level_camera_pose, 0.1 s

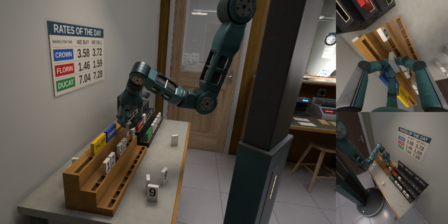R -145 337 827, -13 99 2, 36 7 -93, 12, tips 0 -13 151, 15 9 152, -11 6 150. Base. Camera 503, 2 31 95, 100 -7 0
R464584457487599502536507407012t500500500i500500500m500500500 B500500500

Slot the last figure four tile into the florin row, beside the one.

R465577468488599504536508407000t500505498i489493494m506497497
